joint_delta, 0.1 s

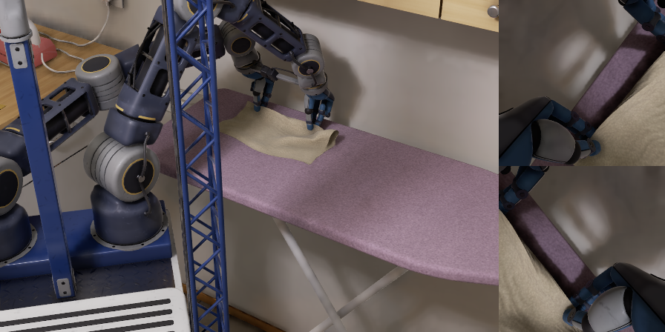R joints 58 27 -12 107 34 28 -51, 431 -585 905, -15 16 -97, 70 -68 -22, 0, tips 12 28 104, 15 39 104, 5 38 105, -9 36 47. L joints -38 82 96 49 -102 80 39, 545 -480 905, -15 16 -97, -65 73 22, 0, tips 13 -31 105, 20 -42 105, 7 -43 106, -8 -36 47. Torso joints 462. Camera -1206 -165 1906, 82 -13 -55, -18 -98 -3

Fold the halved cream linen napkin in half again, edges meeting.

R490494491504491498511500t503517494i501491496m500492495r500500500 L501496498506499505505501t502478491i497511495m497510494r500501501
